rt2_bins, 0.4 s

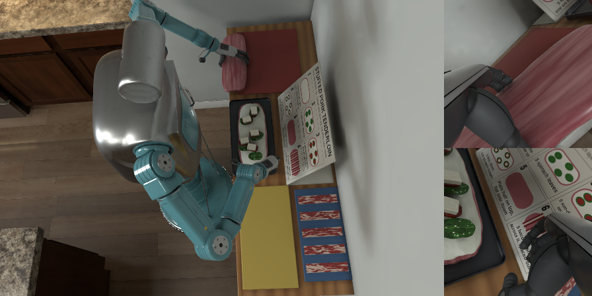R 393 -158 942, 0 -1 -100, 85 53 0, 27, tips 16 17 106, 16 76 108, 6 43 74. L 328 430 865, 23 -8 -97, -95 17 -24, 96, tips 17 21 118, 22 -111 121, 2 -106 122. Base. Camera 288 -636 2367, -4 39 -92, 99 -11 -9

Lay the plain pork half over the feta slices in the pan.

0 103 199 122 129 128 181 183 128 128 128 128 128 128 128 128 128 128 128 128 128 128 128 0 128 128 128 128 128 128 128 128 128 128 128 128
